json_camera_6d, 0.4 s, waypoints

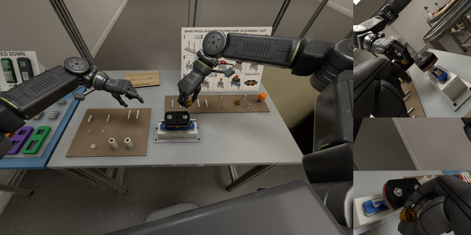R 47 -55 521, 0 59 81, -80 48 -35, 19, tips 13 24 104, 20 55 105, 5 56 105, -8 33 49, -17 32 45. L -165 -54 539, 42 58 69, -90 16 42, 46, tips 12 1 103, 13 -79 103, 5 -36 62, -8 -33 55, -18 -32 50. Base. Head -13 53. Camera 535, 0 -59 -80
{"right": {"position": [0.047, -0.055, 0.521], "rotation": [0.600, 0.649, -0.468, -0.800, 0.485, -0.353], "gripper": 0.019, "thumb": [0.013, 0.024, 0.104], "index": [0.020, 0.055, 0.105], "middle": [0.005, 0.056, 0.105], "ring": [-0.008, 0.033, 0.049], "little": [-0.017, 0.032, 0.045]}, "left": {"position": [-0.165, -0.054, 0.539], "rotation": [-0.134, 0.797, -0.589, -0.895, 0.157, 0.417], "gripper": 0.046, "thumb": [0.012, 0.001, 0.103], "index": [0.013, -0.079, 0.103], "middle": [0.005, -0.036, 0.062], "ring": [-0.008, -0.033, 0.055], "little": [-0.018, -0.032, 0.050]}, "base": [0.000, 0.000, 0.000], "head": [-0.228, 0.931]}

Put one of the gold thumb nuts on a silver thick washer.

{"right": {"position": [0.038, -0.041, 0.499], "rotation": [0.848, 0.430, -0.308, -0.529, 0.681, -0.506], "gripper": 0.004, "thumb": [0.014, 0.038, 0.100], "index": [0.019, 0.049, 0.103], "middle": [0.005, 0.049, 0.103], "ring": [-0.008, 0.034, 0.049], "little": [-0.016, 0.032, 0.045]}, "left": {"position": [-0.164, -0.054, 0.539], "rotation": [-0.134, 0.797, -0.589, -0.895, 0.157, 0.417], "gripper": 0.046, "thumb": [0.013, 0.000, 0.103], "index": [0.013, -0.079, 0.103], "middle": [0.005, -0.036, 0.062], "ring": [-0.008, -0.033, 0.054], "little": [-0.018, -0.032, 0.050]}, "base": [0.000, 0.000, 0.001], "head": [-0.227, 0.930]}
